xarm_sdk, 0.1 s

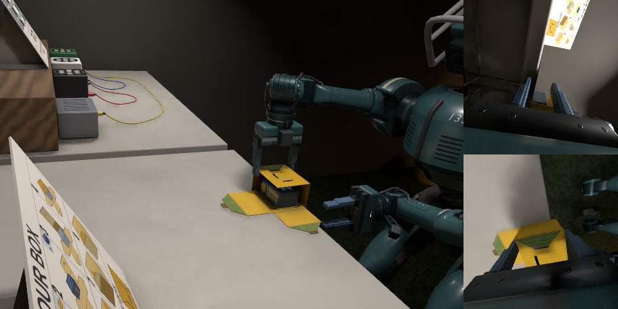R 540 -91 65, 0 0 -100, -100 0 0, 88. L 475 67 10, 100 0 0, 0 0 100, 41. Base. Camera 1059 760 474, -40 -85 -36, -92 39 9
right.set_servo_cartesian([539.6, -91.5, 65.1, -179.9, 0.0, -89.8])
right.set_gripper_position(684)
left.set_servo_cartesian([475.2, 66.9, 10.5, 90.2, 0.1, 89.9])
left.set_gripper_position(313)
base.move(0.0, 0.0, 0.0)

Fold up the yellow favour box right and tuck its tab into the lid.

right.set_servo_cartesian([539.6, -91.5, 65.0, -180.0, 0.1, -89.8])
right.set_gripper_position(667)
left.set_servo_cartesian([480.5, 66.6, 11.5, 90.2, 0.1, 89.8])
base.move(0.1, 0.0, 0.0)
